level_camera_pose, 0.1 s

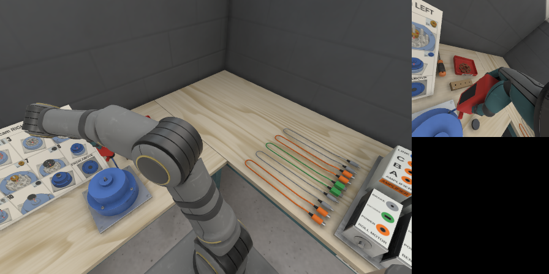R -348 435 415, -8 99 6, 25 -3 97, 34, tips 2 15 103, 20 60 105, 6 64 105. Base. Camera 670, 0 71 70, 100 0 0
R413609354492599506525497597034t500500500i500500500m500500500 B500500500

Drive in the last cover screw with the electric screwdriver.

R413611354492600505525497597019t509535488i499483494m498481493
